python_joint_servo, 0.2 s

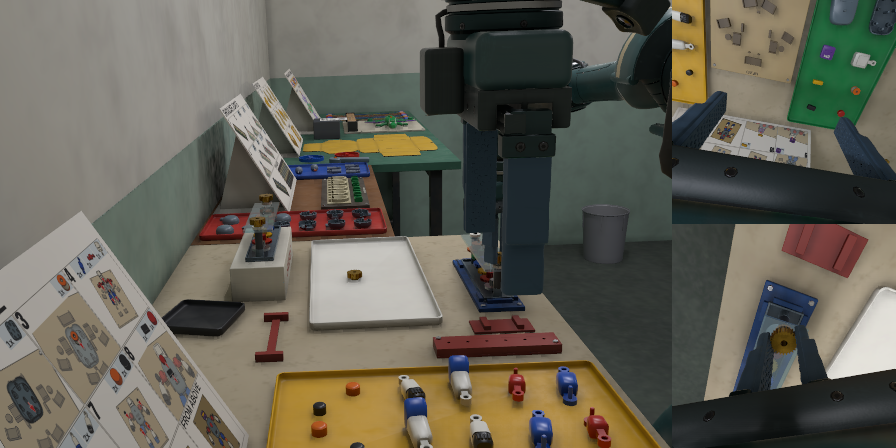R joints 52 79 -66 140 -105 86 -65, 284 -282 85, 1 0 -100, 82 57 1, 23. L joints -25 124 31 97 121 -88 23, 426 376 305, 0 0 -100, 0 100 0, 110. Torso joints 382. Base. Camera 514 790 429, 2 -97 -26, -100 -1 -4
right.servo_j([0.900, 1.385, -1.145, 2.440, -1.830, 1.503, -1.140])
right.gripper.move(0.023)
left.servo_j([-0.437, 2.171, 0.543, 1.701, 2.107, -1.527, 0.409])
left.gripper.move(0.110)
torso.move(0.382)
base.move(0.000, 0.000, 0.000)

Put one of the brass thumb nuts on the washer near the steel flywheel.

right.servo_j([0.877, 1.381, -1.128, 2.437, -1.839, 1.506, -0.739])
right.gripper.move(0.000)
left.servo_j([-0.438, 2.173, 0.543, 1.700, 2.108, -1.527, 0.409])
